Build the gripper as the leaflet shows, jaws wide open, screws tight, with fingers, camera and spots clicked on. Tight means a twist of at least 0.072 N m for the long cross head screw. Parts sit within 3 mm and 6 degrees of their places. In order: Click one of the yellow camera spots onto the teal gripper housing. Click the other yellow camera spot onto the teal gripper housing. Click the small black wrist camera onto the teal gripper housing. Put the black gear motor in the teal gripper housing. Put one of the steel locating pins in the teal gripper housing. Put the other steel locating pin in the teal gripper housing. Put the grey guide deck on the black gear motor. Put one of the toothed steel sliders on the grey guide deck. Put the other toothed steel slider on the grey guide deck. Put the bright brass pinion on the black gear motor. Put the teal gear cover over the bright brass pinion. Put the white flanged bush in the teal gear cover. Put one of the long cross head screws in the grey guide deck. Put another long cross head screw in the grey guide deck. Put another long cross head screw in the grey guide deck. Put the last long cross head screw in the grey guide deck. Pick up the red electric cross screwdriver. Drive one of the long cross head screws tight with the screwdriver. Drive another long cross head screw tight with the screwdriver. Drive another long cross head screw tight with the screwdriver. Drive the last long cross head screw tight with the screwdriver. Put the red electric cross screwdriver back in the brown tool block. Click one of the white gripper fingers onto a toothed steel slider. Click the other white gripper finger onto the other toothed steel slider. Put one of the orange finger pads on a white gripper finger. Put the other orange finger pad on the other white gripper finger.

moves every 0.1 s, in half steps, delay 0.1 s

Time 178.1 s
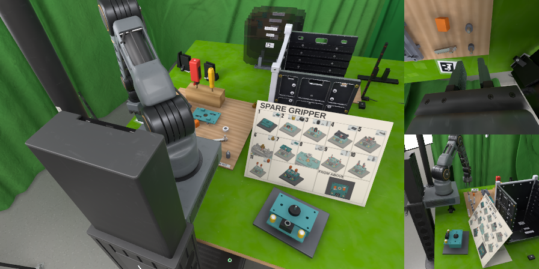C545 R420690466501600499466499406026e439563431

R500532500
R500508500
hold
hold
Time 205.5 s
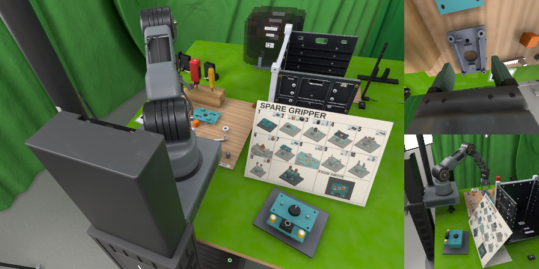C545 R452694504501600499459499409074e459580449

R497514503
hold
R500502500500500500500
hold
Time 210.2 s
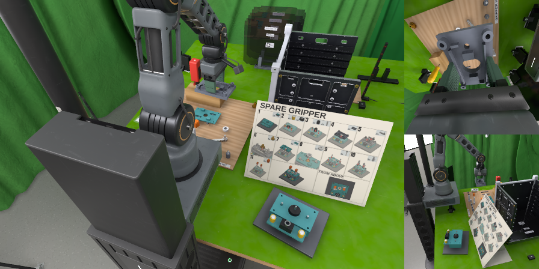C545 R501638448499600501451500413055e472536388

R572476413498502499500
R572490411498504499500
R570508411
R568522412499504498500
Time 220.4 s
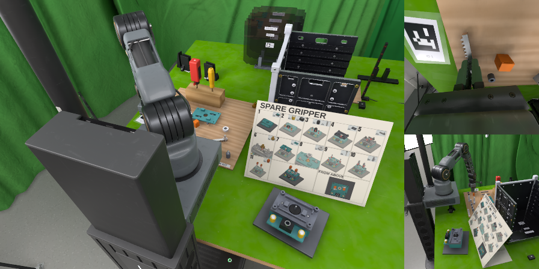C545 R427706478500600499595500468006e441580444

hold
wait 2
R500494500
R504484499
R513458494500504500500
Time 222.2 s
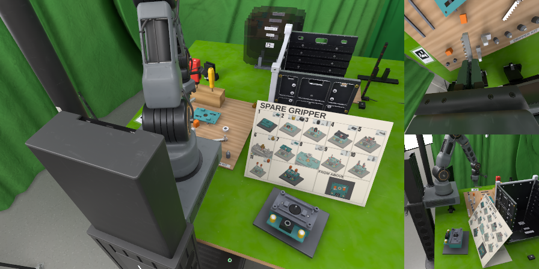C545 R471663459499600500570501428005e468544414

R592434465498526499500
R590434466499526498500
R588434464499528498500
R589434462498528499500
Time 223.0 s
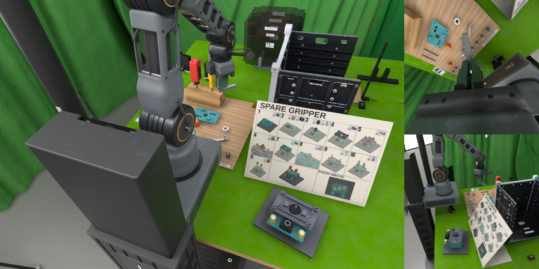C545 R507635444499600500536501407005e472536386

R594466440498534499500
R592486432498534499500
R588504425498534501500
R578524421499534498500
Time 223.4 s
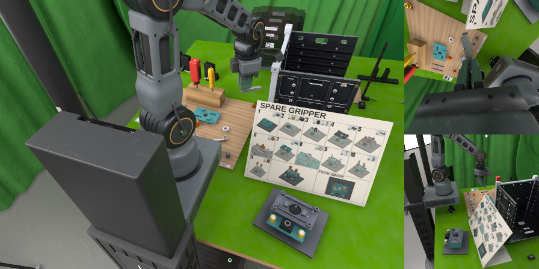C545 R526630431499600500512500401005e472535383

R572542419499534498500
R559556418499532498500
R550566416498528499500
R542570415498526499500
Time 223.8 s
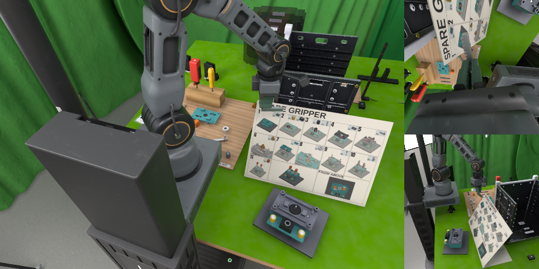C545 R540639414499600501488501401005e479536384

R535570412500526500500
R530568409500526500500
R523566407498526499500
R516564405498526499500
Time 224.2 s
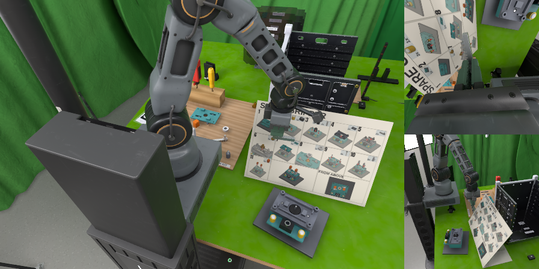C545 R547653395499600501470500405005e491539384

R511564402499524498500
R506564399500522500500
R502562398498522501500
R497564402498520501500
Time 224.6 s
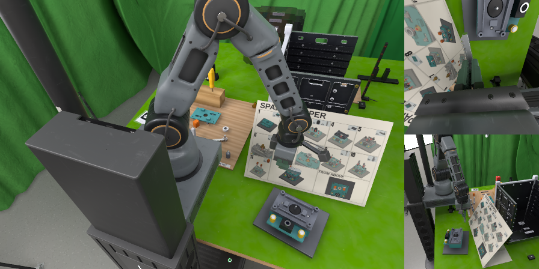C545 R548665378499600501456501410005e503544377

R494568408498518499500
R493570427498514499500
R493566448498510501500
R497546472
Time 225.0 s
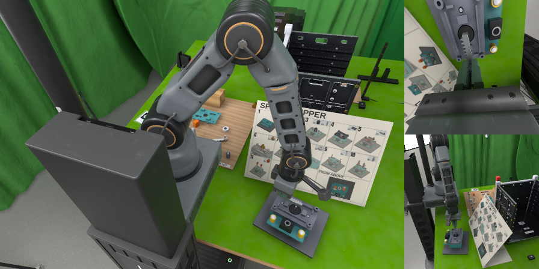C545 R547679359499600501444500417005e514551367

R499524490
hold
hold
hold
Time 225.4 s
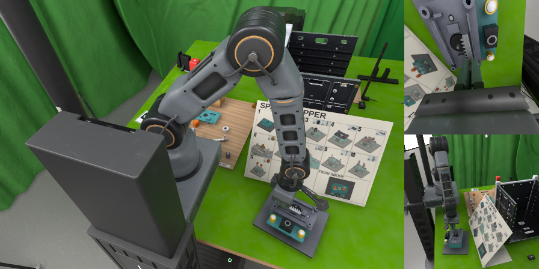C545 R547685356499600500442499418005e519556363

R502504499
R502506499
R500510500
R500514500
R500514500
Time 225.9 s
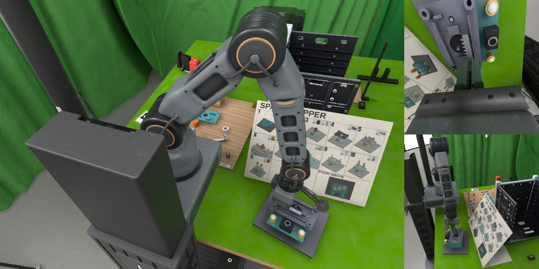C545 R547687356499600500443499418005e520557363

R500512500
hold
hold
R500502500500502500511
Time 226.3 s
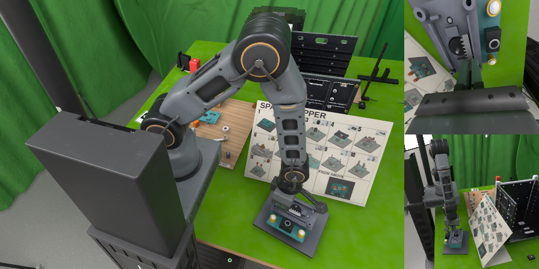C545 R547689356499600500443500418005e521559363

hold
hold
hold
R500498500
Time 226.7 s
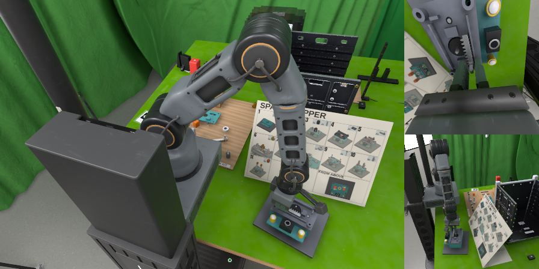C545 R547689356499600500442499419016e521559363

R500486500
R499472504500498500500
R497450521500496500500
R494432541500492500508
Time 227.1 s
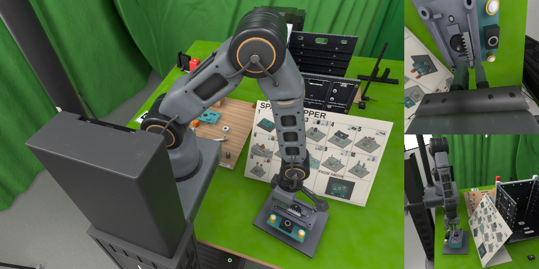C545 R547685356499600500443500418016e519557363

R488432565500488500500
R483442583500484500500
R479450594500480500500
R474454598502480499500
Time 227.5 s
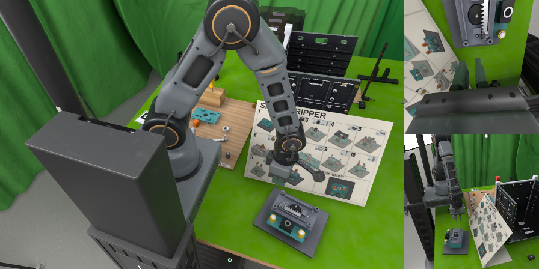C545 R544672371499600500451499413016e508547373

R470456597502480499500
R465456596502480501500
R463456595501480502500
R461456593500480500500
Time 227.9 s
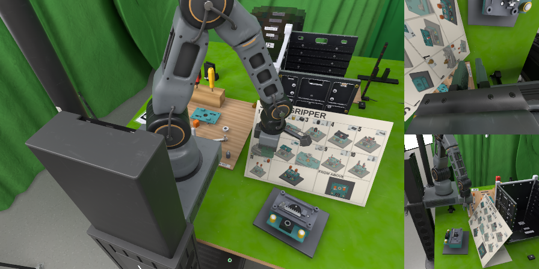C545 R539663388500600500462500407018e496540382

R456456592502480499500
R454458591502480501500
R454464591502480501500
R452476593501478502500
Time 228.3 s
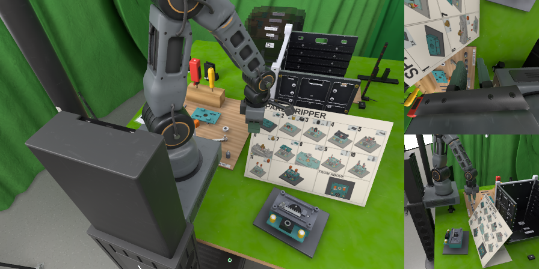C545 R529653409500600499478499403024e483537385

R449494596501478502500
R448516594502480501500
R455544586502482501500
R460566575502482499500
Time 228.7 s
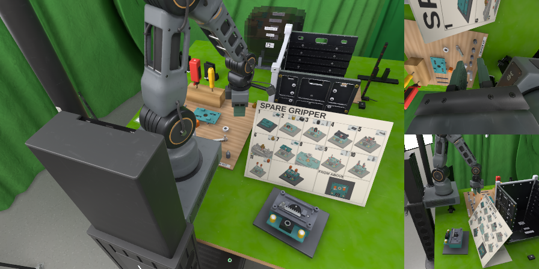C545 R518653429500600499492499400024e480537390

R467584563500486500500
R472592551501488502500
R476598543502490501500
R479602539502492499500
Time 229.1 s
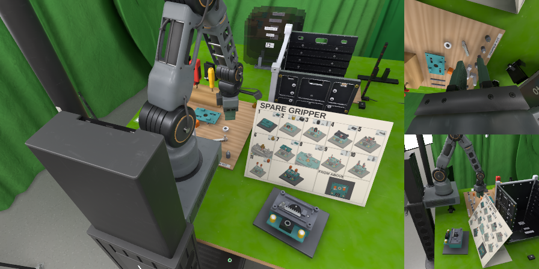C545 R511671441500600499503499400024e488544407

R482604534502492499500
R487600528
R492584517502496501500
R496564509
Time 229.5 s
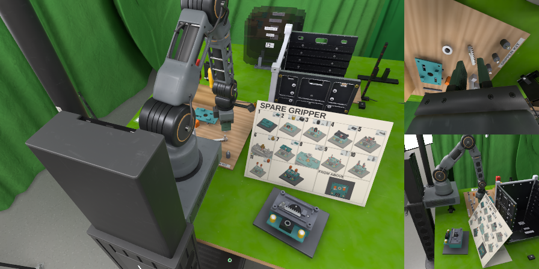C545 R508691447500600499507499400024e496558426

R499536502
hold
R500500500
hold
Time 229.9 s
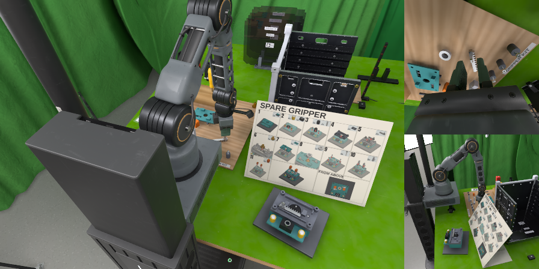C545 R508698448500600500508500400024e499565431

R500502500
R500514500
R501526502500498500500
R501536502
R500536500
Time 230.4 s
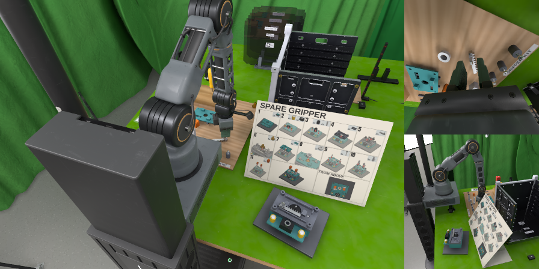C545 R508701448499600500508500400024e499568433

R499524498
hold
hold
R500500500500500500476
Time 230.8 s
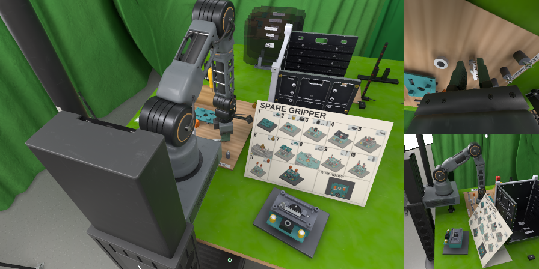C545 R508706448500600500509500400024e501572435

hold
hold
hold
hold
hold
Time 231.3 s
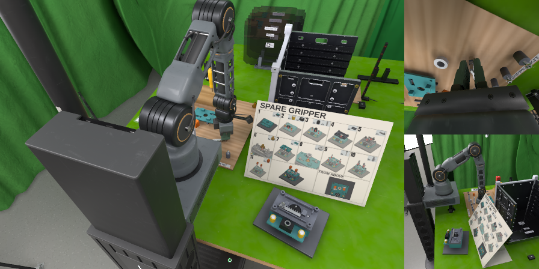C545 R508706448500600500509500400008e501572435

hold
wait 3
R500494500
R500484500
R501454498
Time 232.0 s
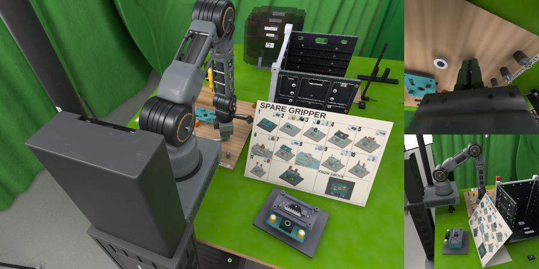C545 R508705448500600500509500400005e501572435

R503426497
R506402490498502501500
R509392485498504501500
R515390479500506500500
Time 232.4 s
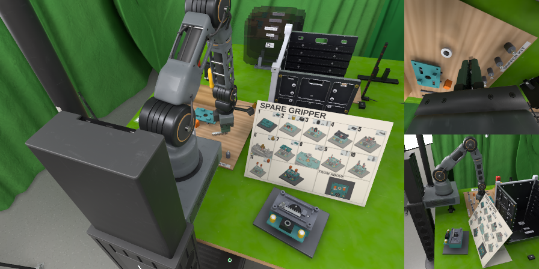C545 R508691447500600500508500400005e497560427

R520392474500506500500
R525392469500506500500
R529396461498508499500
R535404452498512499500
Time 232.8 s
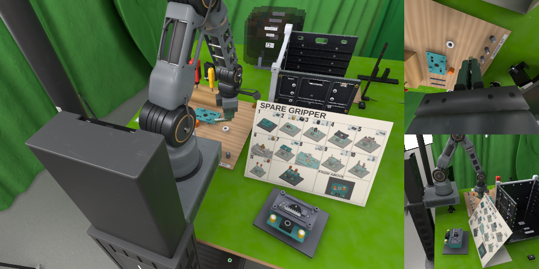C545 R512668442500600501504501400005e489544408

R543412443498514501500
R554430432500516500500
R562452422500518500500
R566480412498520501500
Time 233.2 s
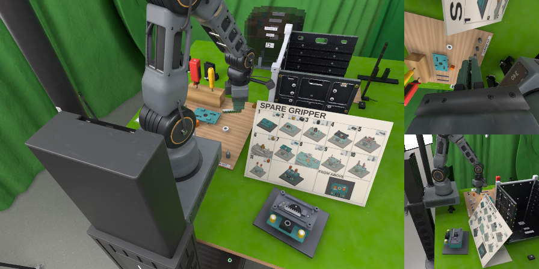C545 R521650430500600501495501400005e480537390

R569502409498520501500
R569522409498520501500
R568534412498520499500
R563542411498520499500
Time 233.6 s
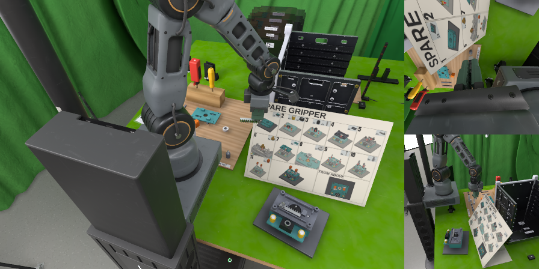C545 R535649412499600501480501402005e483537386

R561546411499518498500
R561546409499518498500
R558546408499520498500
R556546407498520501500
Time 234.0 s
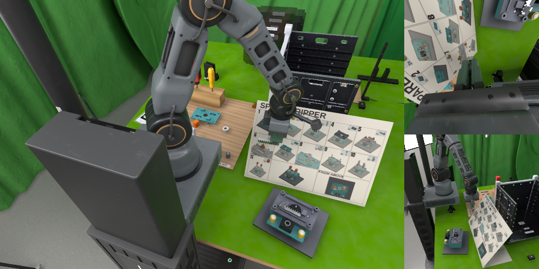C545 R548658394500600501467501406005e497541383

R554546405498520501500
R551544402500520500500
R546546401499518498500
R540552402499518498500
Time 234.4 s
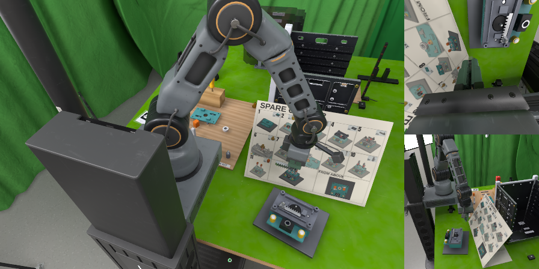C545 R559667374499600501454500411005e510548376

R536558410498518499500
R527564429498514501500
R516564450500508500500
R508548475499504498500
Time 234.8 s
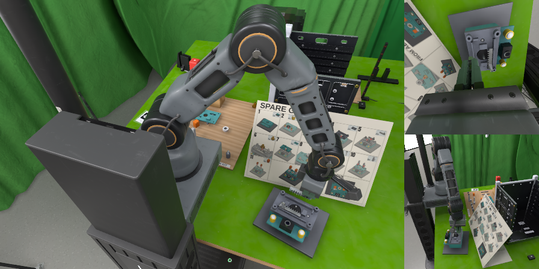C545 R566679356499600501444500417005e521558366

R502526491
hold
hold
hold
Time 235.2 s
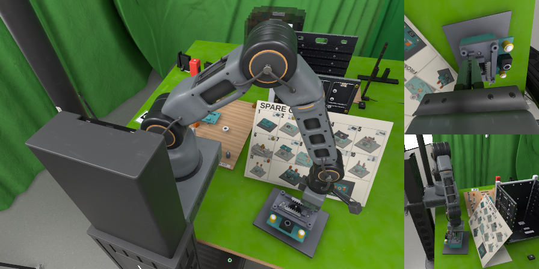C545 R567685353500600500442501418005e525562363

R500502500
R501506502501500502500
R500510500
R500512500
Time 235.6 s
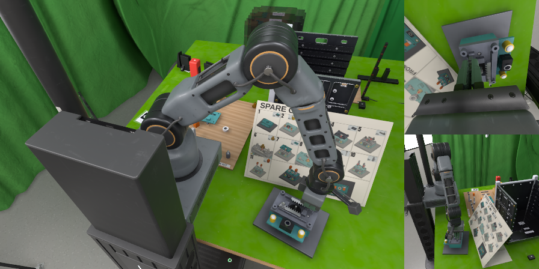C545 R567686353500600501442500418005e525563363

R500514500
R500512500
R500508500
R500502500
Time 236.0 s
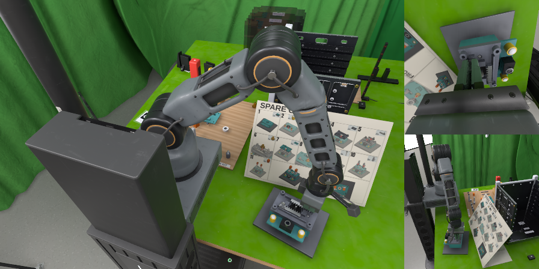C545 R567689353499600501442500418005e527565363

hold
hold
R500502500500500500511
hold
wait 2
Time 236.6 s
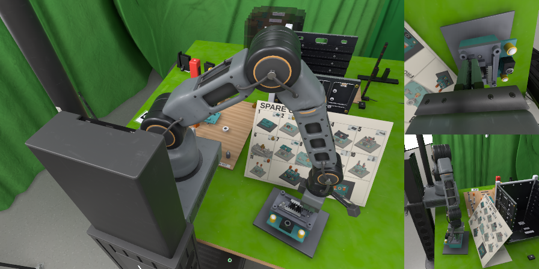C545 R567689353500600501442500418007e527565363

hold
hold
R500492500
R500480500
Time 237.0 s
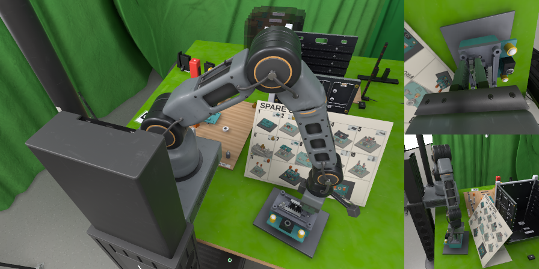C545 R567689353499600501442500418016e527565363

R495460512
R485438531
R473428553500498500516
R459432573500496500500
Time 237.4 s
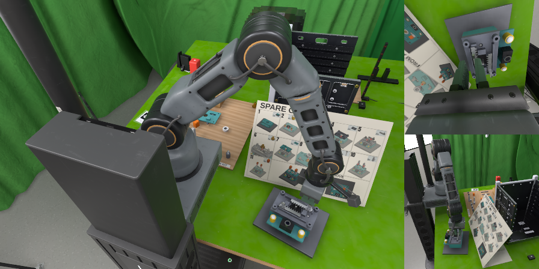C545 R566681356500600501442500418016e522559365

R450444586500494500500
R444450591500494500500
R439454591
R439456589501496502500
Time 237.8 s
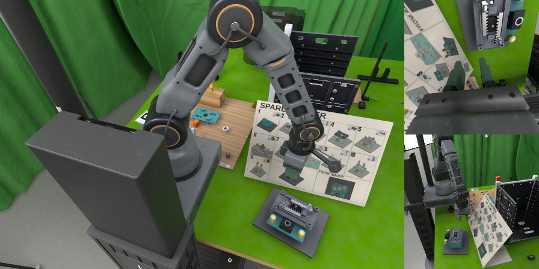C545 R554667375500600500445500416032e509547375

R439456589501494502500
R439456589502494501500
R437456589502496501500
R439458591502496501500
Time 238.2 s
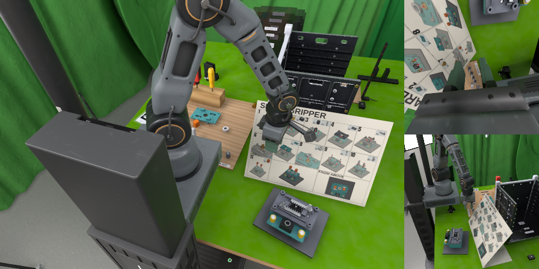C545 R541658393500600500448500414032e494540382

R440462594501494502500
R441468596501494502500
R444478600502494499500
R447490605
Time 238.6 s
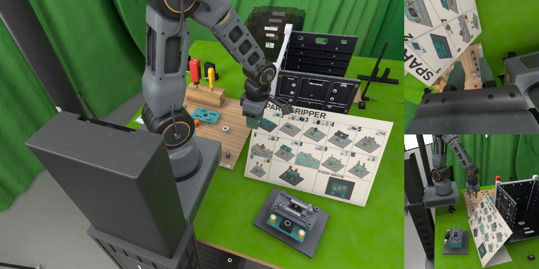C545 R529650412500600499452500412032e481537385

R452504608501496502500
R461516610501494502500
R469530610502494501500
R479540609502494501500
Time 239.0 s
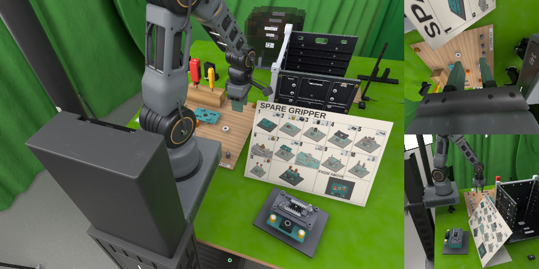C545 R520651432500600499454499411032e481537392

R491550606501494502500
R501558605501494502500
R513560602502496501500
R522560600502496499500
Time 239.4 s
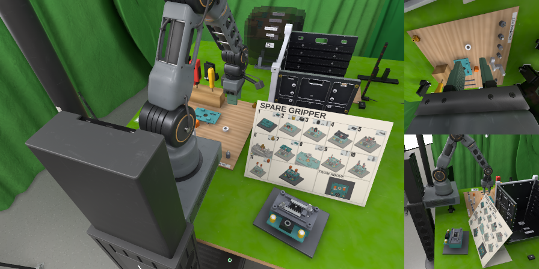C545 R517660454500600499458499409032e488545409

R534558597502496499500
R542556595502494499500
R551554592
R559554590502496499500
